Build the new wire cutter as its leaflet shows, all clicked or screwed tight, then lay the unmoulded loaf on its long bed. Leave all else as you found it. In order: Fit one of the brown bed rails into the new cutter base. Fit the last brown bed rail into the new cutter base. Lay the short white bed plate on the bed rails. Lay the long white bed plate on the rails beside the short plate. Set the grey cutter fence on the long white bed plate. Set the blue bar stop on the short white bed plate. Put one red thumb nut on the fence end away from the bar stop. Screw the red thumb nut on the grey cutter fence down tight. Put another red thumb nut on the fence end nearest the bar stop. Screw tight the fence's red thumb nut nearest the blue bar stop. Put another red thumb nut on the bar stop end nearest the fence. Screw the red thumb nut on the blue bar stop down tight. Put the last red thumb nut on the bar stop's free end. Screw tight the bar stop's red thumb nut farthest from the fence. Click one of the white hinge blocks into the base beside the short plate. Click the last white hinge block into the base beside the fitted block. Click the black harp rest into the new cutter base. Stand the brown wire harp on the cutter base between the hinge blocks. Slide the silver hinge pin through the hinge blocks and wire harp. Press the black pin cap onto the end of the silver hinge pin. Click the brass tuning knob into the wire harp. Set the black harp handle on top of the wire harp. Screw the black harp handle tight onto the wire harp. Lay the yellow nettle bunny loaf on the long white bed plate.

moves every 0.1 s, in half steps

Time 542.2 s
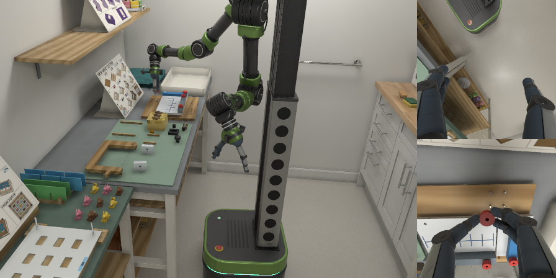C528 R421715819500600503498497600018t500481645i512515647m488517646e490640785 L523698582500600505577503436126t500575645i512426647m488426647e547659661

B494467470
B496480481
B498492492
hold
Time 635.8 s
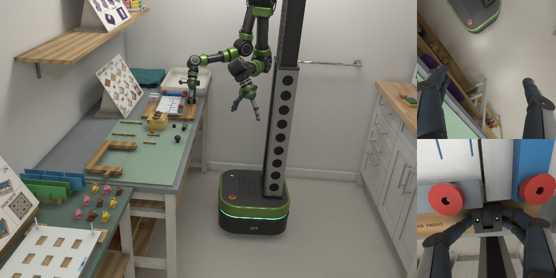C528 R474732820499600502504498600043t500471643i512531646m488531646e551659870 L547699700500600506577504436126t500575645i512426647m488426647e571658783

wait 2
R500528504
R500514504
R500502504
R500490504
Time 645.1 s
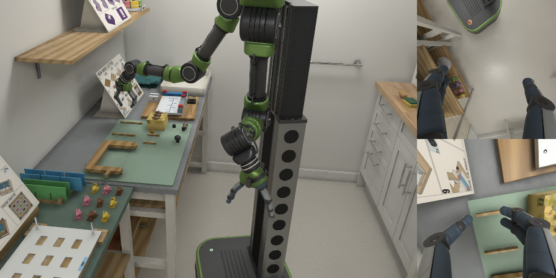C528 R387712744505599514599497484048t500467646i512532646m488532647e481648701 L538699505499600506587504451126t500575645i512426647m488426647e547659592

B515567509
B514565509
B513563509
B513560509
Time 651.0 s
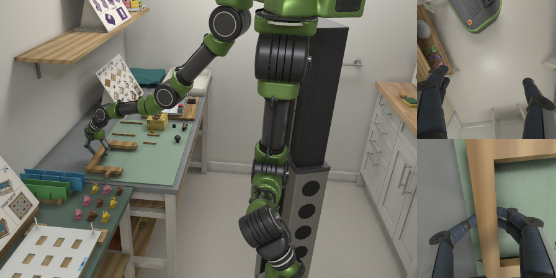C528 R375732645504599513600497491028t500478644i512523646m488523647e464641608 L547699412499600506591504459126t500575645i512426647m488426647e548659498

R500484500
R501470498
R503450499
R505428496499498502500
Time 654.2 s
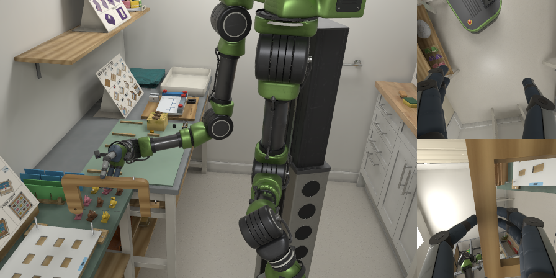C528 R420678509484523404501597523028t500478644i512523646m488523647e511660585 L547699411499600506591504459126t500575645i512426647m488426647e548659498

hold
Rt500533484i500470487m500469486
B500499500
B499496500
B497493500
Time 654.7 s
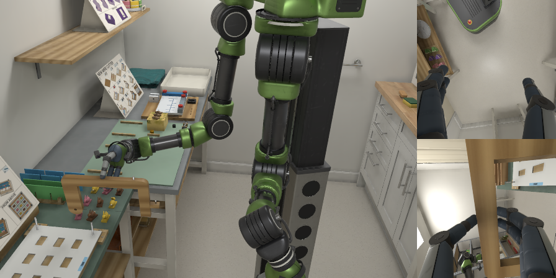C528 R420678509484523404501597523028t500478644i512523646m488523647e510660586 L547699412499600506591504459126t500575645i512426647m488426647e548659499

B496489500
B495485500
B494481500
B493477500
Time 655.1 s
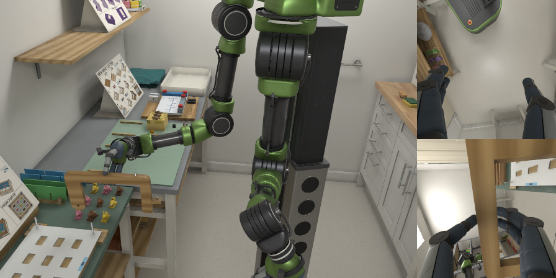C528 R421678516484523404501597523028t500478644i512523646m488523647e511660592 L547699418499600506591504459126t500575645i512426647m488426647e549659506

B492474500
B490471500
B489467500
B488464500
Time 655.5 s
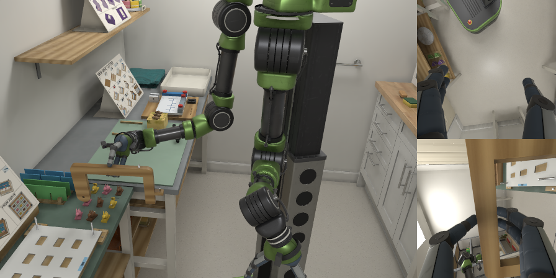C528 R421678529484523404501597523028t500478644i512523646m488523647e512660606 L548699432499600506591504459126t500575645i512426647m488426647e550659519

B487461500
B486457500
B485454500
B484452500
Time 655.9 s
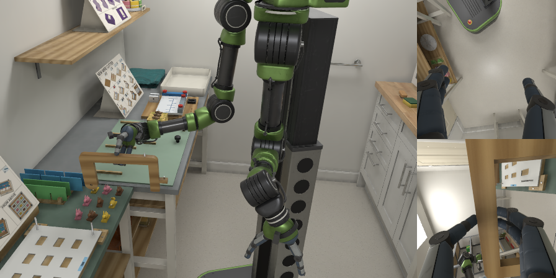C528 R423678549484523404501597523028t500478644i512523646m488523647e513660625 L550699451499600506591504459126t500575645i512426647m488426647e551659539

B483449500
B482446500
B481444500
B481441500
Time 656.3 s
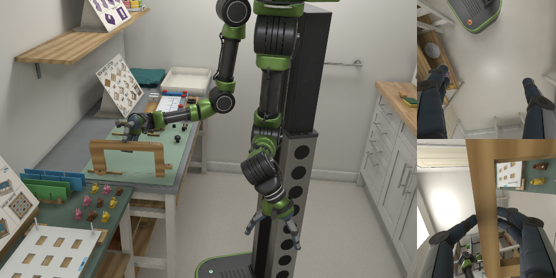C528 R425678573484523404501597523028t500478644i512523646m488523647e515660650 L552699476499600506591504459126t500575645i512426647m488426647e553659563

B480439500
B479437500
B479436500
Rt500532485i500470486 B479434500
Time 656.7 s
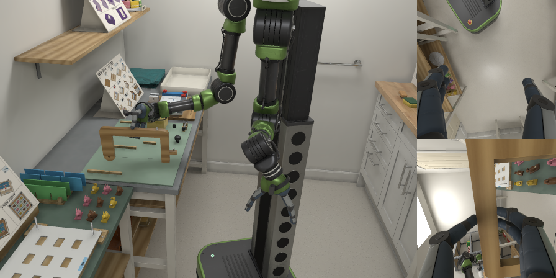C528 R427678602484523404501597523028t500478644i512523646m488523647e517660679 L554699505499600506591504459126t500575645i512426647m488426647e555659592

B478433500
B477432500
B477431500
B477430500
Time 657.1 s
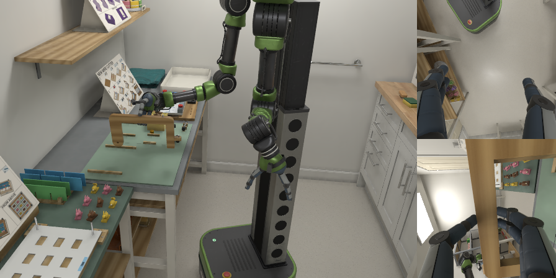C528 R429678634484523404501597523028t500478644i512523646m488523647e520660710 L556699536499600506591504459126t500575645i512426647m488426647e557659624

B477429500
B476429500
B476428500
B476428500
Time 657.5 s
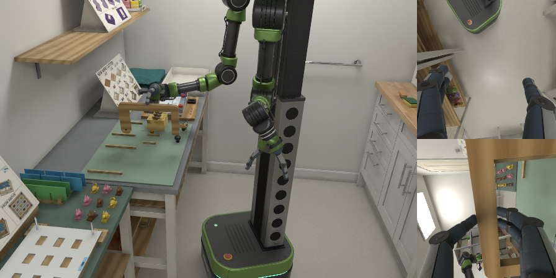C528 R432678667484523404501597523028t500478644i512523646m488523647e522660743 L558699570499600506591504459126t500575645i512426647m488426647e560659657

B477429500
B477430500
B477430500
B477431500
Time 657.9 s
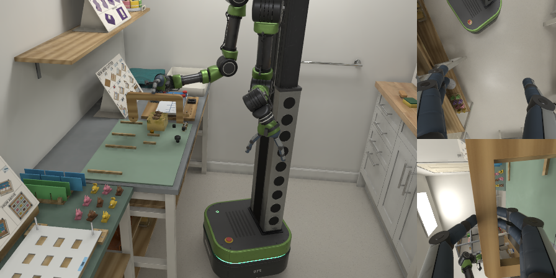C528 R434678700484523404501597523028t500478644i512523646m488523647e524660776 L561699602499600506591504459126t500575645i512426647m488426647e562659689

B478432500
B478433500
B478435500
B479436500
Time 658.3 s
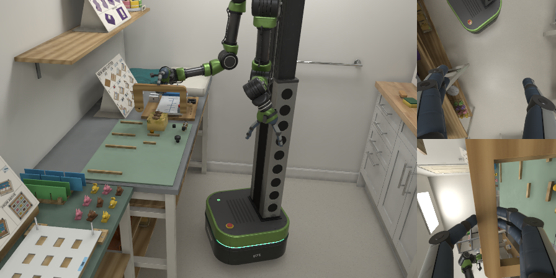C528 R436678731484523404501597523028t500478644i512523646m488523647e527660807 L563699634499600506591504459126t500575645i512426647m488426647e565659720

B480438500
B480440500
B481443500
B482445500
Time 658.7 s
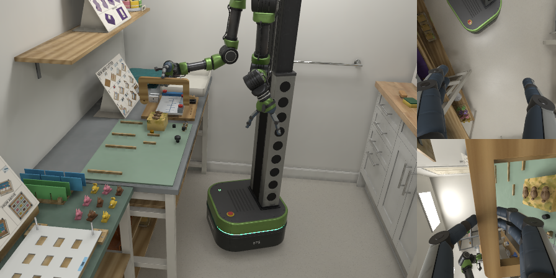C528 R438678759484523404501597523028t500478644i512523646m488523647e529660835 L565699662499600506591503459126t500575645i512426647m488426647e567659748

B483447500
B483449500
B484452500
B485455500
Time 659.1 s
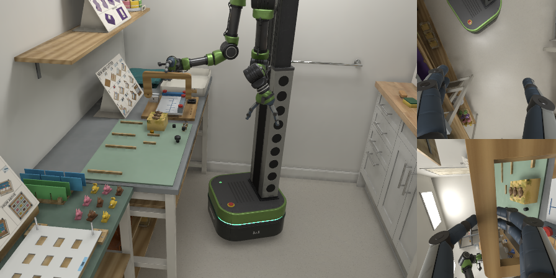C528 R440678783484523404501597523028t500478644i512523646m488523647e531660858 L567699685499600506591504459126t500575645i512426647m488426647e569659772

B486459500
B487462500
Rt500532486i500469485m500469485 B489465500
B490468500
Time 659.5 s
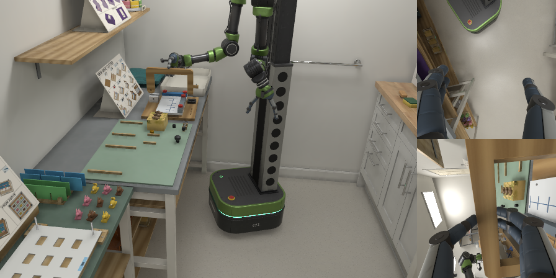C528 R442678801484523404501597523028t500478644i512523646m488523646e532660876 L568699703499600506591504459126t500575645i512426647m488426647e570659790

B491472500
B492475500
B493479500
B494483500
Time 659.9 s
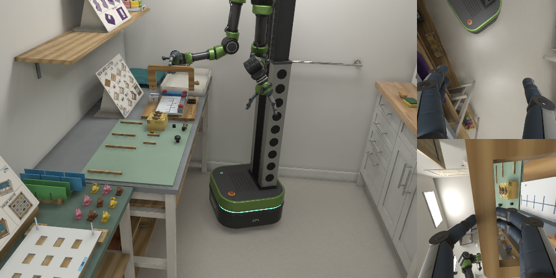C528 R442678813484523404501597523028t500477645i512522645m488522646e533660888 L569699715499600506591503459126t500575645i512426647m488426647e571659802

B495487500
Rt500534484i500471486 B497490500
B498494500
hold
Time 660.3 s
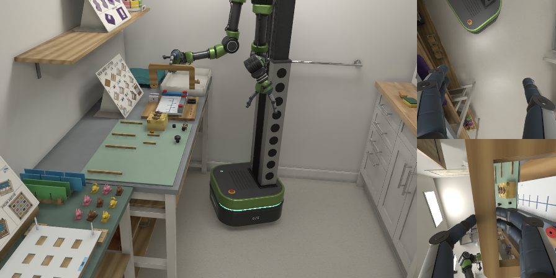C528 R443678817484523404501597523028t500477645i512522645m488522646e533660893 L570699720499600506591504459126t500575645i512426647m488426647e571659807

hold
hold
R504510493502502501500
R503522490503502499500
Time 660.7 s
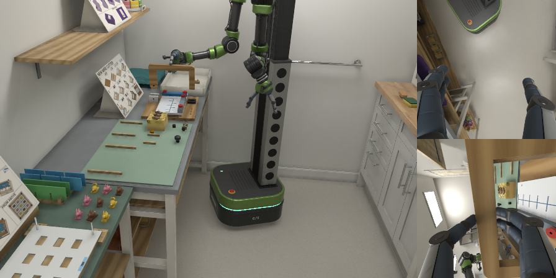C528 R443678817484523404501597524028t500477645i512522645m488522646e533660893 L570699719499600506591504459126t500575645i512426647m488426647e571659807

R503522490503502499500
hold
hold
hold
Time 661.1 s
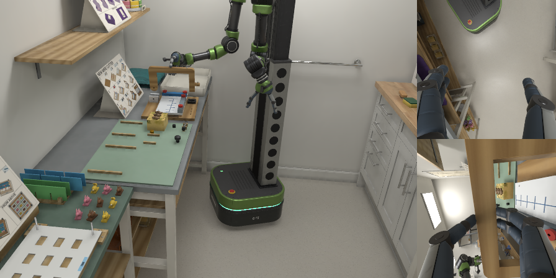C528 R443681815483525405501597525028t500477645i512522645m488522646e533660893 L570699720499600506591504459126t500575645i512426647m488426647e571659807

hold
R504510502497500501500
R503524504495498502500
R503530504
R503526504
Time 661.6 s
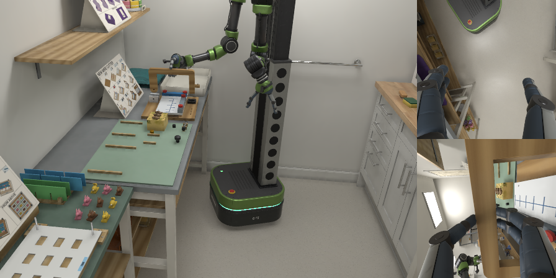C528 R443685815484522404501597523028t500477645i512522645m488522646e531660892 L570699720499600506591504459126t500575645i512426647m488426647e571659807

hold
hold
hold
hold
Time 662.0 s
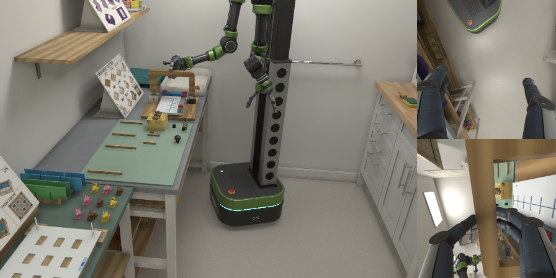C528 R443687815484522404501597522028t500477645i512522645m488522646e530660892 L570699719499600506591504459126t500575645i512426647m488426647e571659807

R502502501
R502506501497500501500
R500508500
R501506498
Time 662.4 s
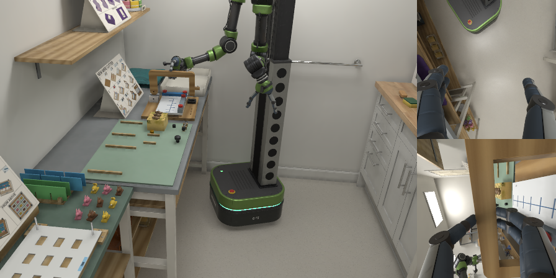C528 R443688815484521404500598521028t500477645i512522645m488522646e530660892 L570699720499600506591504459126t500575645i512426647m488426647e571659807

R502504496
R503500495
R503500504494500499500
R502500513489500499500
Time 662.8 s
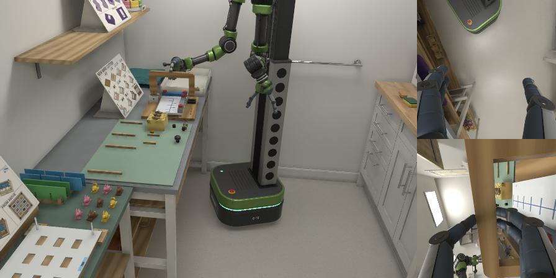C528 R443688815484520403500598521028t500477645i512522645m488522646e529660892 L570699719499600506591504459126t500575645i512426647m488426647e571659807

R502502522484500501500
R502504526481500502500
R502506526481500502500
R501506528482500500500
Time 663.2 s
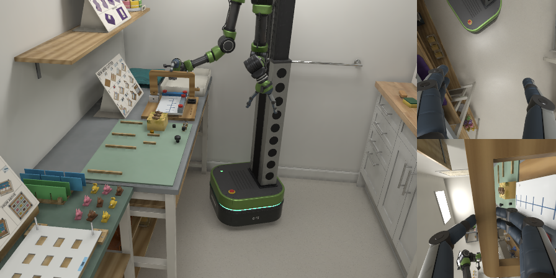C528 R443689818483511402500599511028t500477645i512522645m488522646e526659892 L570699720499600506591504459126t500575645i512426647m488426647e571659807

R502506526482500500500
R503506524484500501500
R502502517488500501500
hold
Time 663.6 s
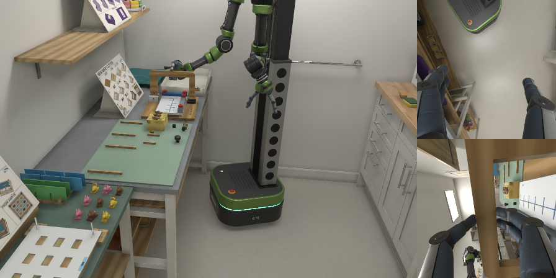C528 R443690822483502401500600502028t500477645i512522645m488522646e523659891 L570699720499600506591504459126t500575645i512426647m488426647e571659807

hold
hold
hold
R501508503498498499500
R501516503
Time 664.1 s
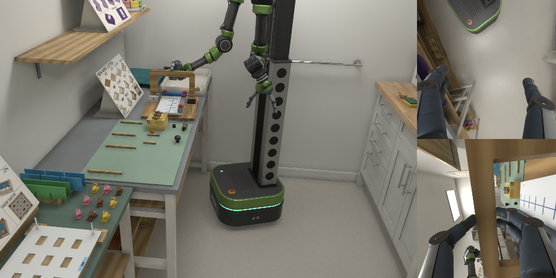C528 R443690823484501401500600501028t500477645i512522645m488522646e522659891 L570699720499600506591504459126t500575645i512426647m488426647e571659807

R500524504
R501524503499500497500
hold
R502506501
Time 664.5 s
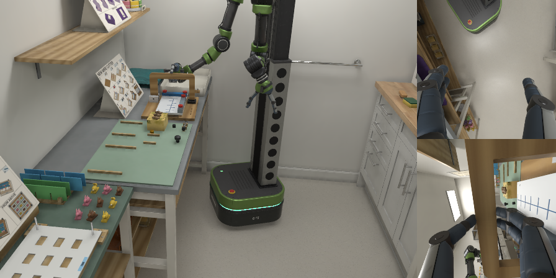C528 R443694823484500401501600500028t500477645i512522645m488522646e518658891 L569699720499600506591504459126t500575645i512426647m488426647e571659807

R502500501
hold
hold
R499504502
R499508502
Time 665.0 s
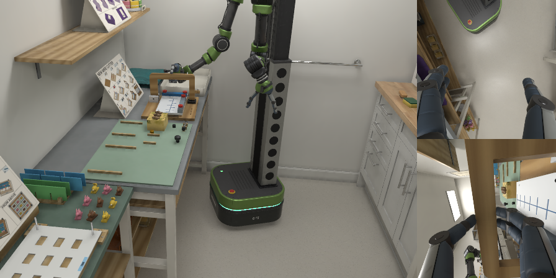C528 R443695823484500401502600500028t500477645i512522645m488522646e518658890 L570699720499600506591504459126t500575645i512426647m488426647e571659807

R499510502
R502510501500498500500
R503508504
hold
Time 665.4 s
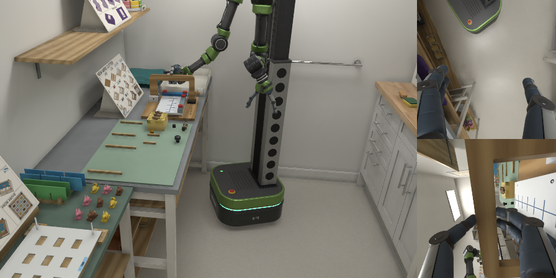C528 R442697823485500401502600500028t500477645i512522645m488522646e515657890 L570699720499600506591504459126t500575645i512426647m488426647e571659807

R502502501
hold
R501498498500502500500
R499498497
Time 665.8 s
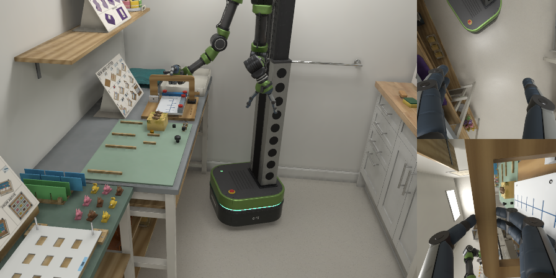C528 R442697823485500401502600500028t500477645i512522645m488522646e514657890 L570699720499600506591504459126t500575645i512426647m488426647e571659807

R498498499
R496498503499498502500
R495498504
hold
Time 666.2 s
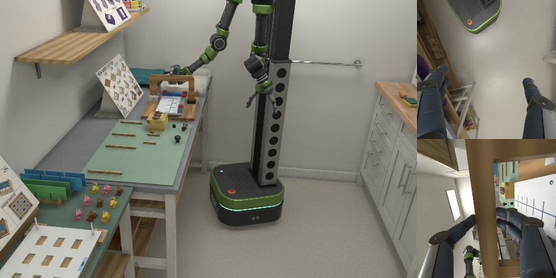C528 R442697823485500401501600500028t500477645i512522645m488522646e513656890 L570699720499600506591504459126t500575645i512426647m488426647e571659807

R497500501501500503500
R500502500
R504504502501502503500
R506504501i500472487m500472487
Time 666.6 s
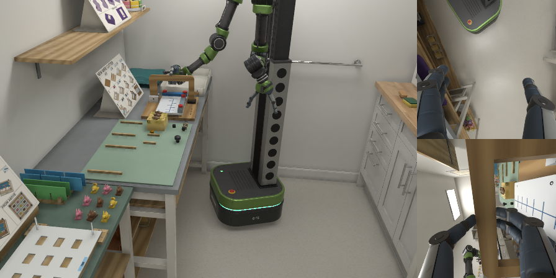C528 R442697823485500401500600500028t500476645i512522645m488521646e512656890 L570699719499600506591504459126t500575645i512426647m488426647e571659807

hold
R504502502501500503500
hold
hold
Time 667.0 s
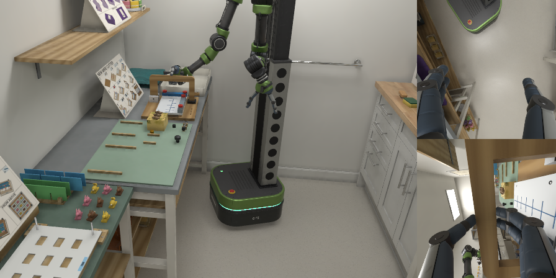C528 R443698823485500401499600500028t500476645i512522645m488522646e513656890 L570699719499600506591504459126t500575645i512426647m488426647e571659807

hold
Rt500518494i500485495m500485495
Rt500501500i500499500m500499500
Rt500499500i500501500m500501500
Rt500498500i500503500m500503500
R500500500t500497500i500503500m500503500
Rt500493499i500508500m500508500
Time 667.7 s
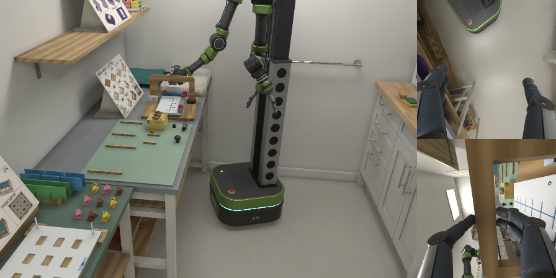C528 R442698823484500401499600500035t500473646i512525646m488525646e512656890 L570699720499600506591504459126t500575645i512426647m488426647e571659807

Rt500491499i500508500m500509500
Rt500494500i500507501
hold
hold
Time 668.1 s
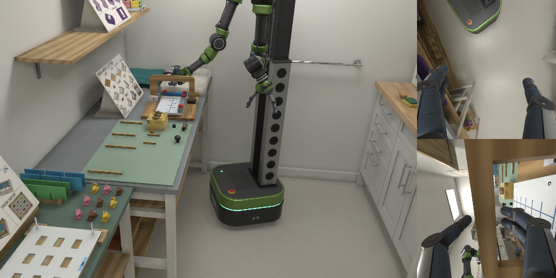C528 R442698823485500401499600500051t500465645i512533646m488533646e512656890 L570699720499600506591504459126t500575645i512426647m488426647e571659807

R503498508i500501500
R503498520m500501501
R504500536
R503500551
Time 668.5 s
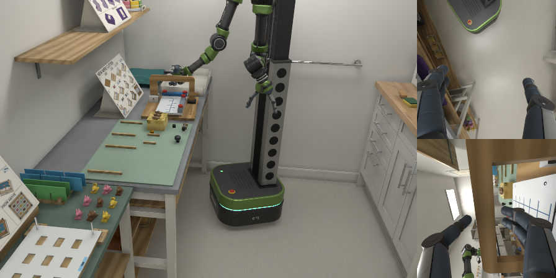C528 R443698827485500401499600500052t500465646i512534646m488534647e513656890 L570699719499600506591504459126t500575645i512426647m488426647e571659807

R504492554506502501500t500508500i500492500m500491500
R505478543517502502500t500512500i500488500m500488500
R510464532529504501500t500503500i500499500m500499500
R512452524537506503500t500511497i500492498m500492498
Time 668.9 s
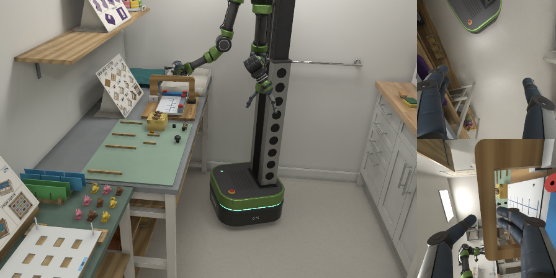C528 R443695834483511402499599511038t500473646i512527647m488527647e522659894 L570699720499600506591504459126t500575645i512426647m488426647e571659807

R515446523543508504500t500504500i500497500m500496500
R513444523545508505500t500511497i500491498m500490498
R512442524545508505500t500521491i500482495m500482494
R510442523545508505500t500502500i500499500m500498500
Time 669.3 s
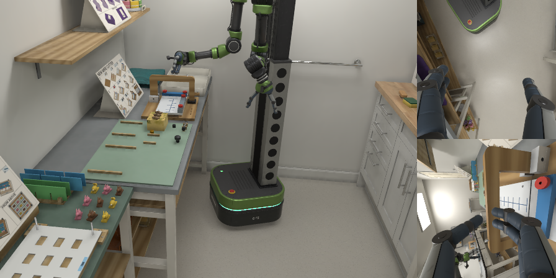C528 R445687838479535409498593537007t500490640i512514643m488513643e538661895 L570699720499600506591504459126t500575645i512426647m488426647e571659807

R510444523545508505500t500492503i500504502m500505502
R512444524546508506500
R513444523546508506500
R513444523546508503500
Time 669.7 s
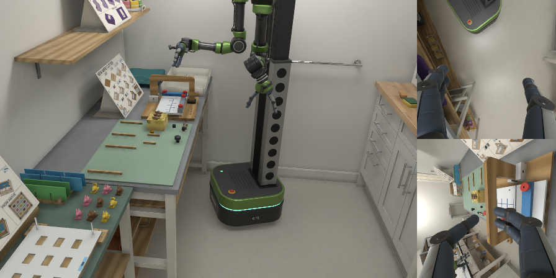C528 R447678842474558423498579561026t500478645i512521646m488521646e547660895 L570699720499600506591504459126t500575645i512426647m488426647e571659807

R513444523546508503500
R511444522546508503500
R511448522545506505500
R510452519541506503500
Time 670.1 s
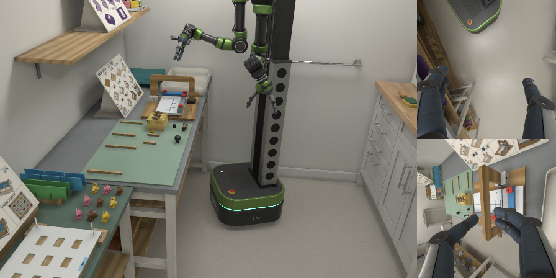C528 R449670846470576442499561580027t500478645i512521646m488522646e549660895 L570699720499600506591504459126t500575645i512426647m488426647e571659807

R508462515532504503500
R506476510
R504488505508502502500
hold
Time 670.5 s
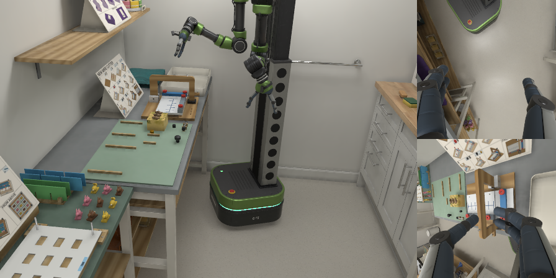C528 R449666847468581451500551586027t500478645i512521646m488522646e548660895 L570699720499600506591504459126t500575645i512426647m488426647e571659807

R502500501
hold
hold
B500503500
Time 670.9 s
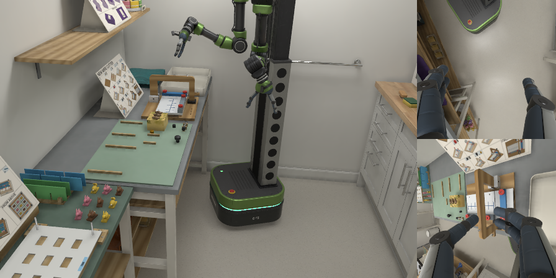C528 R449666847468581452500551586027t500478645i512521646m488522646e548660895 L570699720499600506591504459126t500575645i512426647m488426647e571659807

R502498501 B501509500
B502515500
B504522500
B504528500
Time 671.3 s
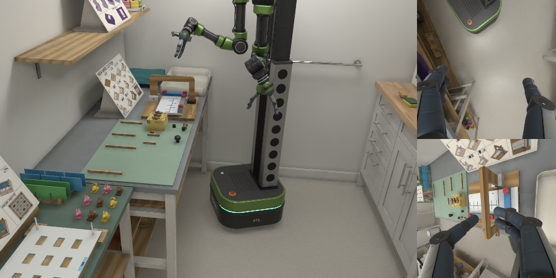C528 R450666840468581451500552586027t500478645i512521646m488522646e548660889 L570699713499600506591503459126t500575645i512426647m488426647e572659800

B505534500
B506539500
B507544500
B507548500
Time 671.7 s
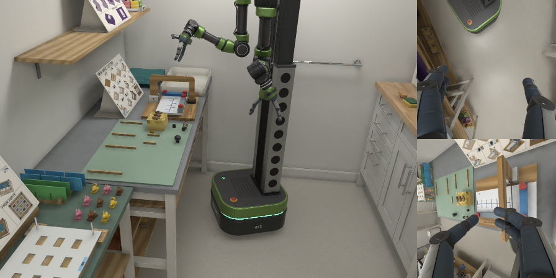C528 R452666822468581451500551586027t500478645i512521646m488522646e550660872 L572699694499600506591504459126t500575645i512426647m488426647e573659784

B507553500
B508557500
B509560501
B509563501
